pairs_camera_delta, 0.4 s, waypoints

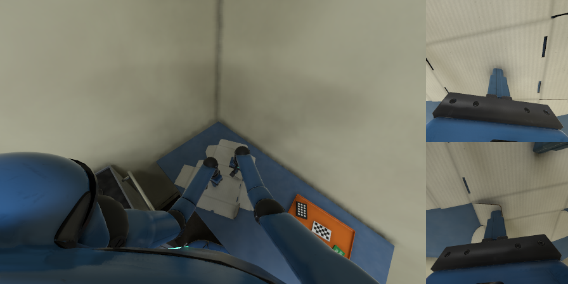R 143 184 942, -3 57 82, -95 -28 16, 0. L 13 263 925, 11 67 73, -77 -41 49, 0. Base. Camera 893, 0 -64 -77

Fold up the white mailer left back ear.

R: position x=-5 y=-13 z=-17 rotation rx=-0.4 ry=-0.3 rz=-0.2 grip=+1 | L: position x=-6 y=-10 z=-4 rotation rx=-0.1 ry=-0.7 rz=-0.7 | base forward=+0 left=+0 turn_left=+0.0
